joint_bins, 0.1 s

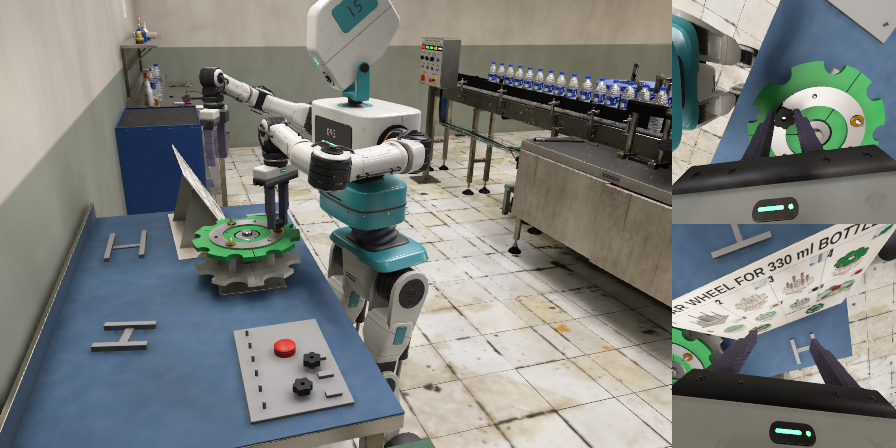R joints 110 78 -85 114 -76 111 79, 360 -379 258, 0 0 -100, -64 -77 0, 98. L joints 93 20 -83 116 96 -96 -151, 337 30 167, 0 0 -100, 92 39 0, 37. Torso joints 401. Base. Camera 897 1263 699, -48 -79 -37, -86 52 1

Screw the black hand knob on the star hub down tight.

128 128 128 128 128 128 128 196 128 128 128 128 128 128 127 97 128 128 128 128
